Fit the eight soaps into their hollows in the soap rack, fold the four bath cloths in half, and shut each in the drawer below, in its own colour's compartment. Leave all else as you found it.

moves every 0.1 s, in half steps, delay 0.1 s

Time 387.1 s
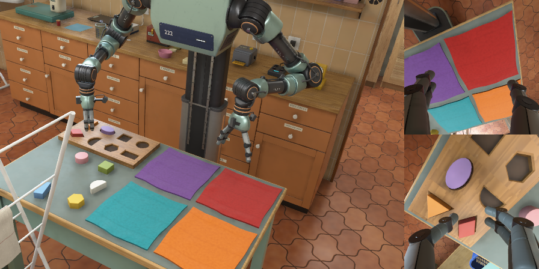C531 R399729637501600500527500404047t500467646i512532646m488532647e418654712 L548705569494599489562495422126t500575645i512426647m488426647e615649621

R519502411499474502500
R519502411499474502500
R518502413502474501500
R519504411502474501500
R519506411499474502500
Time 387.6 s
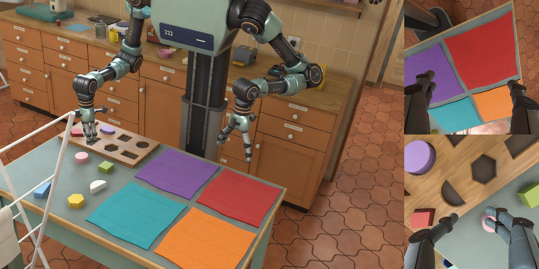C531 R404730610501600501552500415047t500467646i512532646m488531646e435672685 L548705569494599489562495422126t500575645i512426647m488426647e615649621

R519508411499474502500
R518506413500474500500
R516504421500476500500
R512502430497478501500
R510500448497484501500
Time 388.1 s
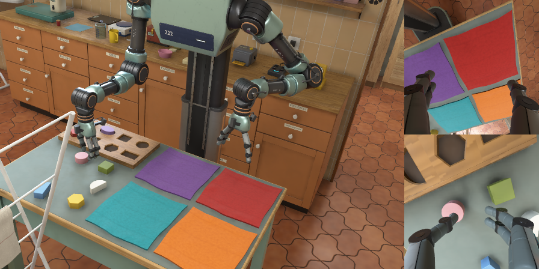C531 R409732588501600502569501428047t500467646i512532646m488531646e445675659 L548705569494599489562495422126t500575645i512426647m488426647e615649621

R508498465500490500500
R506498483500494500500
hold
hold
hold
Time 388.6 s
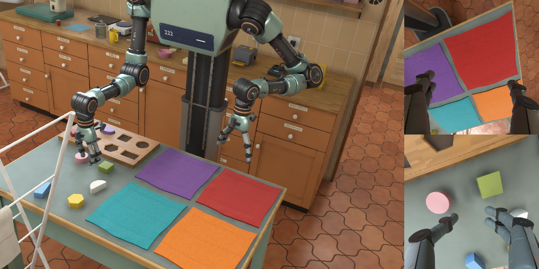C531 R411732579500600502576501435047t500467646i512532646m488531646e446674651 L548705569494599489562495422126t500575645i512426647m488426647e615649621

hold
hold
R497498503
hold
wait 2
R501500503 B503503500
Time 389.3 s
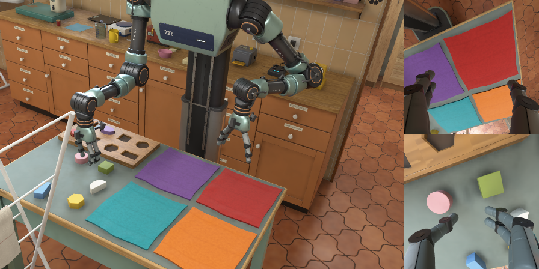C531 R410732580500600501576501435047t500467646i512532646m488531646e446674651 L548705569494599489562495422126t500575645i512426647m488426647e615649621

B510513500
B519525500
B527535500
B531540500
B530539500
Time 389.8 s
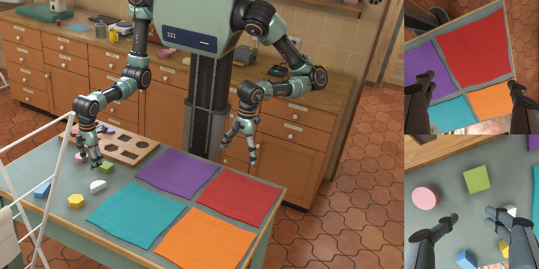C531 R414732573501600501576500435047t500467646i512532646m488531646e451674640 L551705562494599488562494422126t500575645i512426647m488426647e621649610

B524532500
B515521500
B506508500
hold
hold
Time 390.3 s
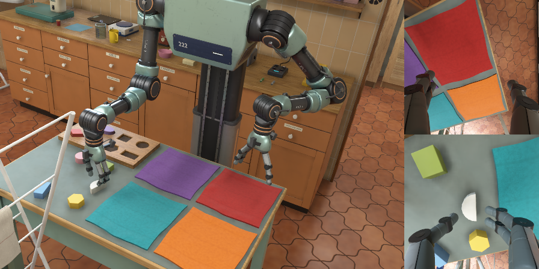C531 R425732551500600502576501435047t500467646i512532646m488531646e459674624 L562706540494599490562496422126t500575645i512426647m488426647e629649594

hold
hold
hold
hold
hold
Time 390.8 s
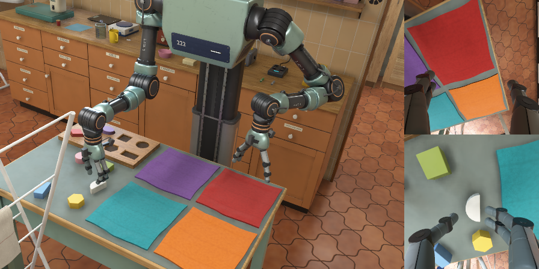C531 R424732552500600502576501435047t500467646i512532646m488531646e459674624 L561706541494599489562495422126t500575645i512426647m488426647e628649594

hold
R498504506
R499512504
R499518502498500499500
R501522503
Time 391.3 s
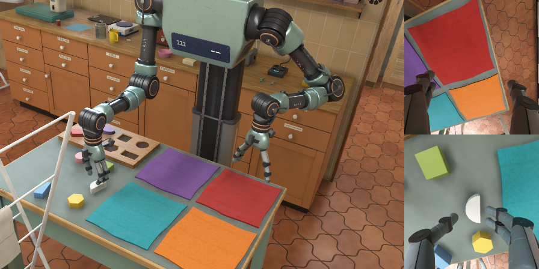C531 R424734553500600501576501435047t500467646i512532646m488531646e459674624 L561705542494599489562495422126t500575645i512426647m488426647e629649594

R502526505
R502526505 L499498502
R501518503
R499512502
R497506501
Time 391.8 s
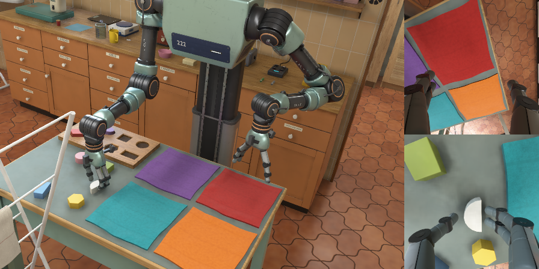C531 R424740553501600501576500435047t500467646i512532646m488531646e459674625 L561705541494599489562495422126t500575645i512426647m488426647e629649594

R499502502
hold
hold
Rt500505499i500496500m500496500
Rt500506499i500495500
Rm500496500
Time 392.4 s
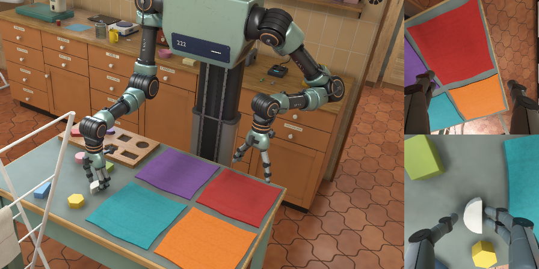C531 R424741553500600501576500435046t500468646i512531646m488531646e459674624 L561705541494599489562495422126t500575645i512426647m488426647e628649594

Rt500505500i500495500m500496500
R499498502t500504500i500495500m500496500
Rt500504500i500495500m500496500
Rt500504500i500495500m500496500
Rt500504500i500499500m500496500
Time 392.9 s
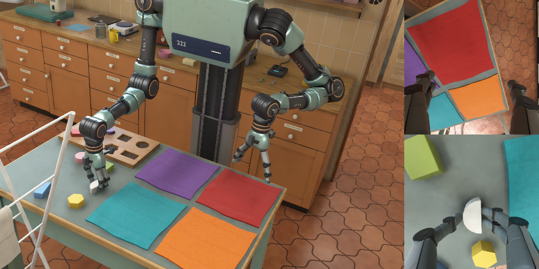C531 R424741553501600501576500435032t500475645i512524647m488525646e459674624 L561705541494599489562495422126t500575645i512426647m488426647e628649594

Rt500501500i500499500m500499500
Rt500506498i500495498m500496499
Rt500511496i500490497m500492498
Rt500513496i500489497m500490497
Rt500513496m500490497
R499496502
R499482502
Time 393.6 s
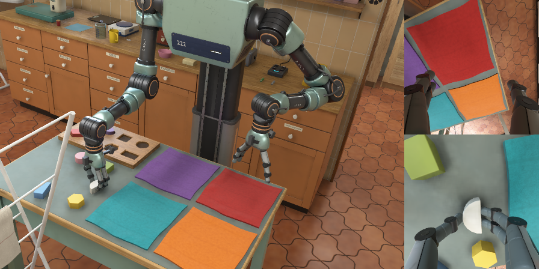C531 R424741553500600501576500435028t500478645i512522646m488523646e459674624 L561705541494599489562495422126t500575645i512426647m488426647e628649594

R501466504
R496456522500498500500
R489454543500496500500
R483464566500492500500
R477478583500490500500
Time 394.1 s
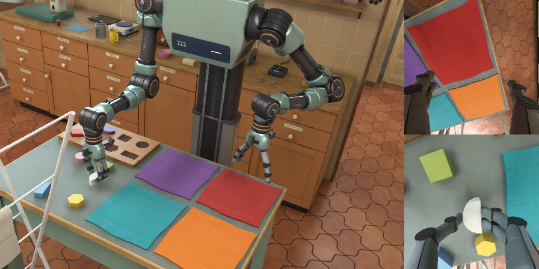C531 R423733557500600501577500436028t500478645i512522646m488523646e459675629 L561706541494599489562495422126t500575645i512426647m488426647e629649594

R476488589501490498500
R476494589501492498500
R475500593500492500500
R475502593500492500500
R474500595500490500500
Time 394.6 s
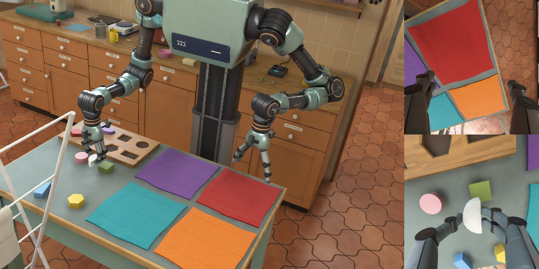C531 R416730581500600501582500443028t500478645i512522646m488523646e449673654 L561705541494599489562495422126t500575645i512426647m488426647e628649594

R477500594500490500500
R478500590500492500500
R475500587500492500500
R475498587500492500500
R476500589501492498500
